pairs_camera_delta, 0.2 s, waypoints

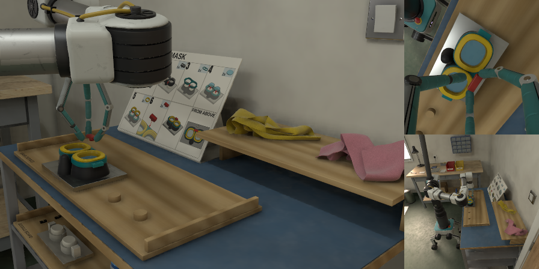R -267 3 973, 0 96 28, 77 -18 62, 29, tips 0 -17 197, 21 8 199, -21 8 199. Base. Camera 380, 1 -96 -28

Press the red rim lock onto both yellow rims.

position x=-1 y=+0 z=+0 rotation rx=+0.1 ry=+0.0 rz=+0.1 grip=-15 thumb thumb_x=+0 thumb_y=-1 thumb_z=+1 index index_x=-10 index_y=-2 index_z=-2 middle middle_x=+10 middle_y=-2 middle_z=-2 | base forward=+0 left=+0 turn_left=+0.0
